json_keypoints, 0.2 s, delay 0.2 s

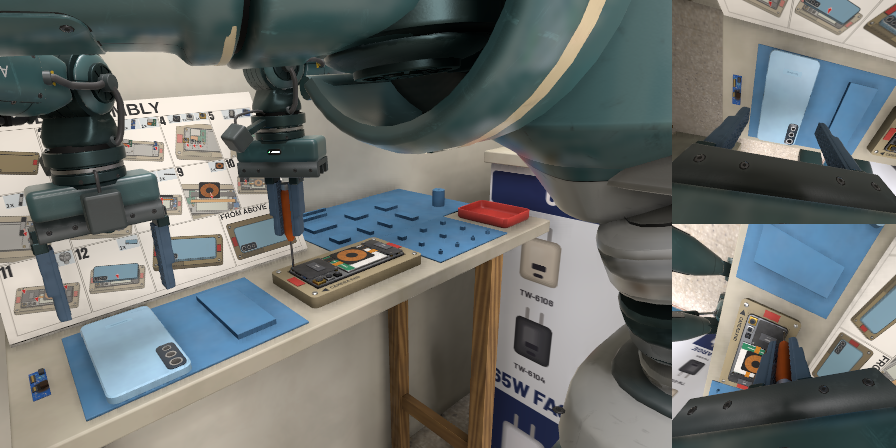R 386 114 84, 0 0 -100, 79 62 0, 15. L 362 341 74, 0 0 -100, 1 -100 0, 92. Base. Camera -116 395 271, 77 -56 -31, -60 -80 -6
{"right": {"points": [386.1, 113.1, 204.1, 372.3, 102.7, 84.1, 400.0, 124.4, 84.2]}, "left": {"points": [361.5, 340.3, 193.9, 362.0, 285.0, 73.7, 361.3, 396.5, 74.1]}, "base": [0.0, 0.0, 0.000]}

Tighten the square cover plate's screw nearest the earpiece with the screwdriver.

{"right": {"points": [385.9, 113.2, 203.1, 376.8, 110.3, 83.0, 395.6, 117.1, 83.1]}, "left": {"points": [361.6, 340.3, 193.9, 362.1, 285.0, 73.7, 361.4, 396.5, 74.2]}}
